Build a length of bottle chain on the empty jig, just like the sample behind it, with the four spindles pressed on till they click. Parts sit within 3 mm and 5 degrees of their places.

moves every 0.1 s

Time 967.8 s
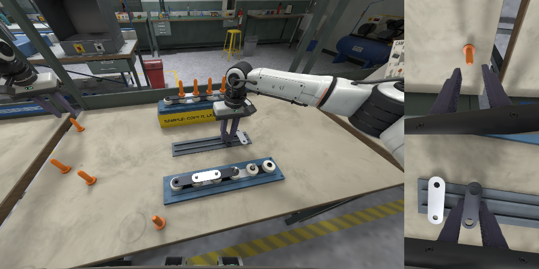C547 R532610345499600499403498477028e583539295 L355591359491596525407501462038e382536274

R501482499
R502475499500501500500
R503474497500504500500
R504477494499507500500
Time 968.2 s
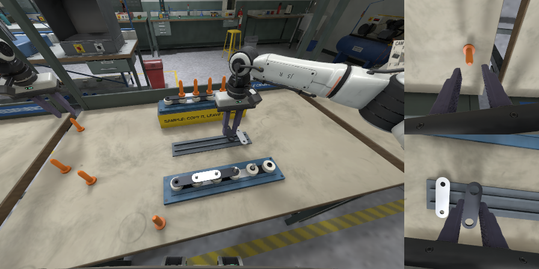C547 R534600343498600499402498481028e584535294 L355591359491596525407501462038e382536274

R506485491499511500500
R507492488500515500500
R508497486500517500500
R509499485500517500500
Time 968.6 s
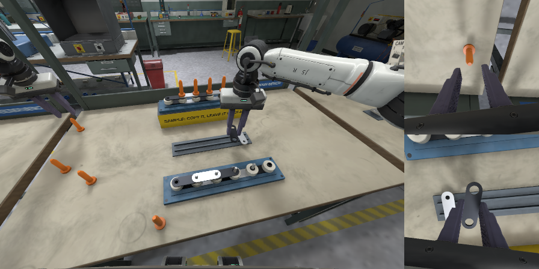C547 R537597336498600499400498504028e589533292 L355591359491596525407501462038e382536274

R509499485499517500500
R509498485499517500500
R509498485500518500500
R509498485500518500500
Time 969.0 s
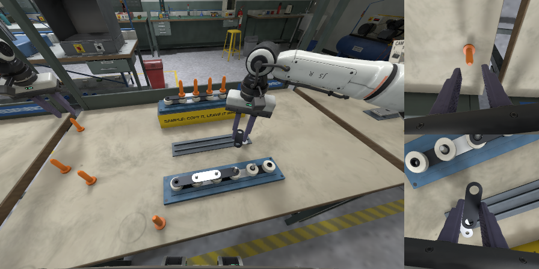C547 R541596328498600500405498531028e596532289 L355591359491596525407501462038e382536274

R509498485499517500500e513495492
R509498485499517500500
R509498485500517500500
R509498485500518500500
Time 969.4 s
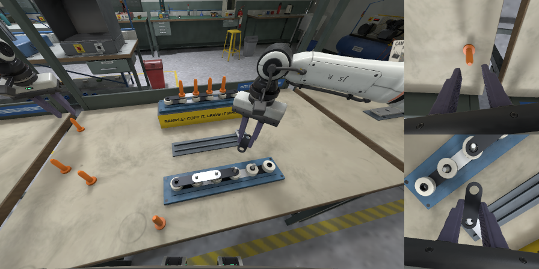C547 R544596319498600501416498555028e602531285 L355592359491596525407501462038e382536274

R509497485499518500500
R509497485499517500500
R509498486500517500500
R510498486500517500500
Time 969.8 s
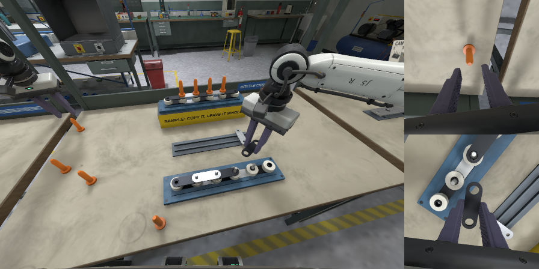C547 R546595311498600501434498575028e607531281 L355592359491596525407501462038e382536274

R510498485499517500500
R509498485499517500500
R509498486500518500500
R509498486500518500500
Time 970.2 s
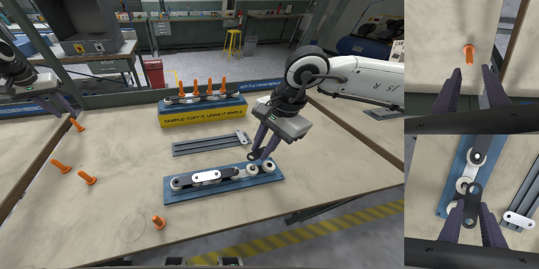C547 R549594304498600502457498590028e612531277 L355592359491596525407501462038e382536274

R508500487499516500500
R507502489499514500500
R505505492500510500500e506499493
R504508494500506500500e504500495
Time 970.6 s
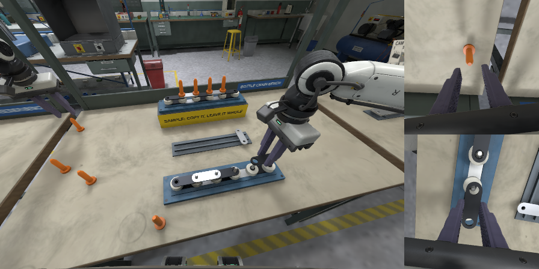C547 R550595299498600502475498597028e616530273 L355591359491596525407501462038e382536274

R502510496
R500511498500501500500
R499510500
R499509501
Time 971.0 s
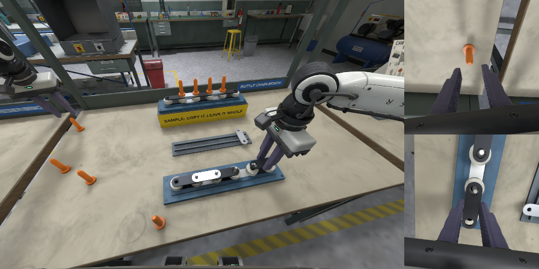C547 R550599298498600502476498597028e616532273 L355591359491596525407501462038e382536274

R500507501
R501505500
R500504500
R500503500
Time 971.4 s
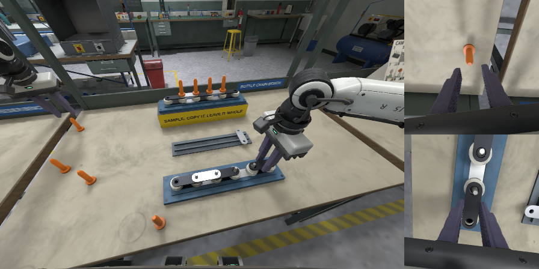C547 R550602298498600502476498597028e616533273 L355591359491596525407501462038e382536274

hold
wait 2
R500501500
R500502500
R500503500
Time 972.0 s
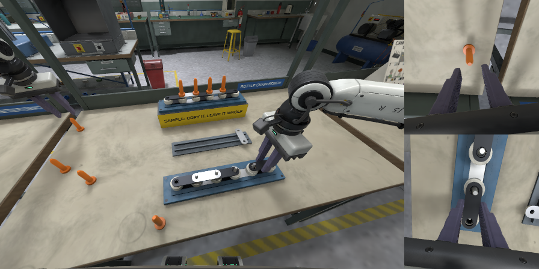C547 R551602298498600502476498597028e616533273 L355591359491596525407501462038e382536274

R500504500
R500504500
R500504500
hold
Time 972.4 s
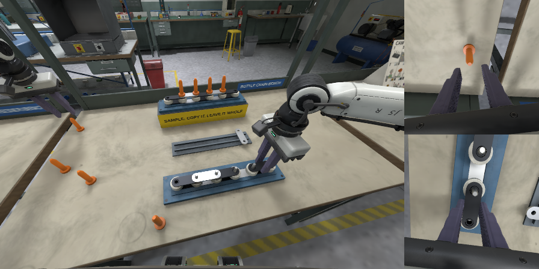C547 R551604298498600502476498597028e616534273 L355591359491596525407501462038e382536274

hold
R500501500500501500517
hold
R500501500500500500500
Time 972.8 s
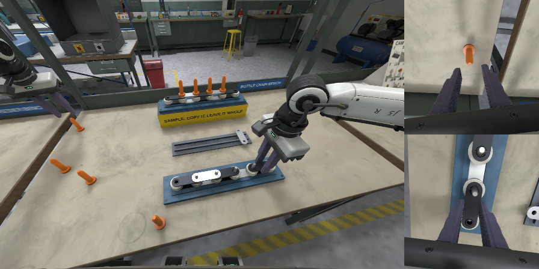C547 R551604298498600502477498597028e616534273 L355591359491596525407501462038e382536274

hold
hold
hold
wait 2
R500495500
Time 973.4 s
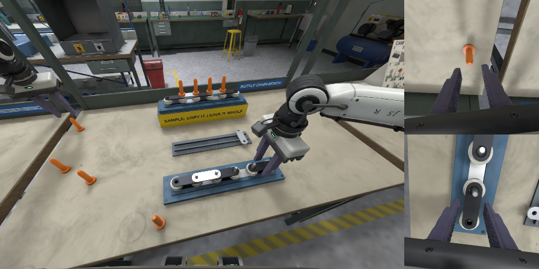C547 R551604298498600502477498597045e616534273 L355591359491596525407501462038e382536274

R499490500
R500484500
R501480501500499500500
R500479504500496500500
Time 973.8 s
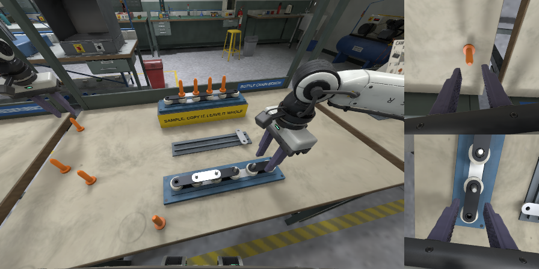C547 R551597299498600502475498597045e616532273 L355591359491596525407501462038e382536274

R500482507500493500500
R499489510500489500500
R498496513500486500500
R497500514500484500500e492497508
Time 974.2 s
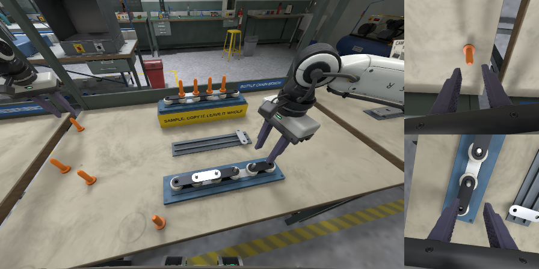C547 R551593304498600501458498591045e615530274 L355591359491596525407501462038e382536274

R497502515500483500500
R497503515500482500500
R497503515500482500500
R496502515500483500500
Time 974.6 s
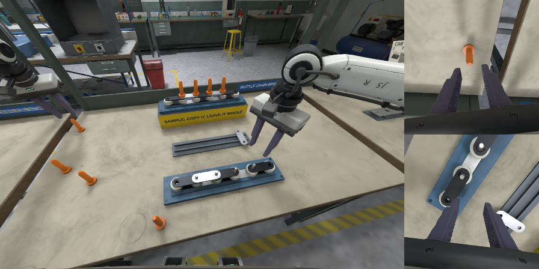C547 R552595312498600500435498576045e611531278 L355592359491596525407501462038e382536274

R496502515501483500500
R497502515501483500500
R497502516500483500500
R497502517500483500500
